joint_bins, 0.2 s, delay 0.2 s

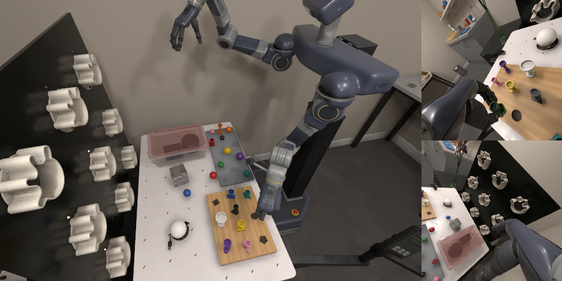R joints 23 110 -35 56 72 -109 3, 553 -151 571, 0 0 -100, 85 52 0, 96, tips 15 -12 123, 21 106 124, 4 106 125, -13 107 122, -28 104 102. L joints -34 18 72 119 -25 -87 7, 370 416 122, -1 -1 -100, -55 -84 1, 17, tips 15 -31 124, 24 -63 126, 7 -63 125, -10 -43 56, -22 -42 51. Torso joints 617. Base. Camera 605 750 881, -10 -70 -70, -99 17 -3

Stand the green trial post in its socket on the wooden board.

128 128 128 128 128 128 128 255 128 128 128 128 128 128 128 128 128 128 128 128 128 128 128 145 133 126 110 127 142 125 6 128 128 128 128 128 128 128 128 128 128 128 128 128 128 128 128 128 128 128
